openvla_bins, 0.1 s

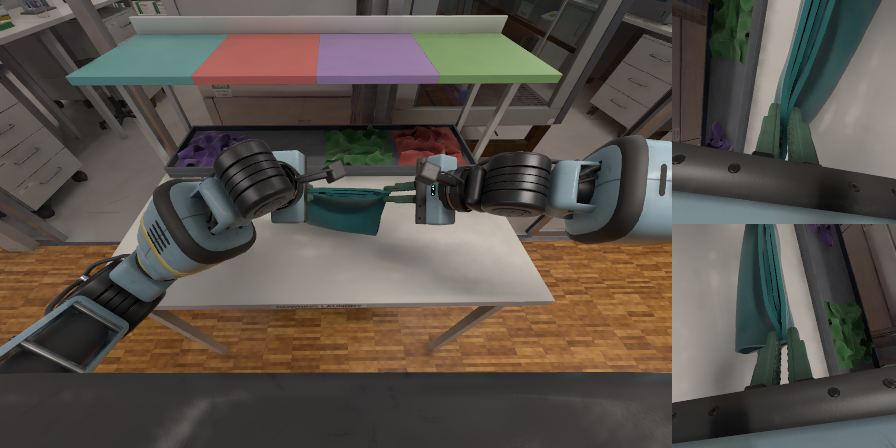R 111 -61 483, -60 -5 80, 0 -100 -7, 9. L -59 -64 486, 17 -7 98, 1 100 7, 9. Base. Head 0 52. Camera 1338, 0 -62 -78

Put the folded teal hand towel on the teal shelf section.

127 133 131 128 128 128 17 128 133 130 130 128 128 11 128 128 128 128 128
